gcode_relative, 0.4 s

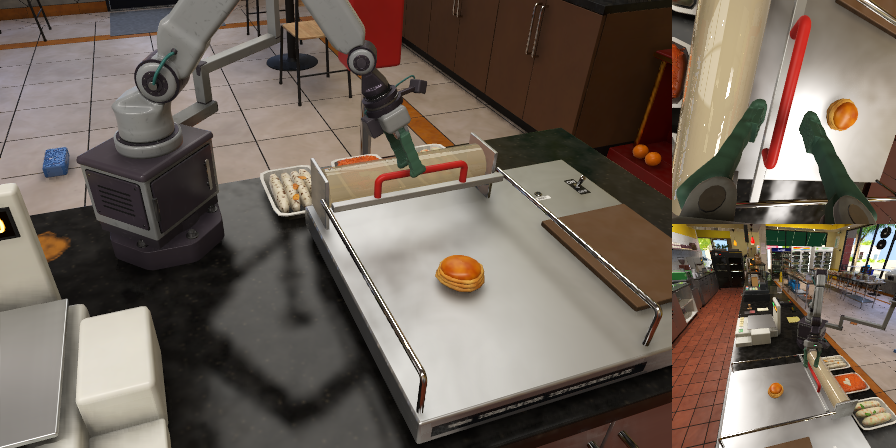R 459 181 197, 40 16 -90, 70 -69 19, 41. Camera 750 -704 707, -37 73 -58, 89 45 0

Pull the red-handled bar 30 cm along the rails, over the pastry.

G91 G1 X8.8 Y3.0 Z-18.0 A-0.1 B0.1 C0.1 S8.7
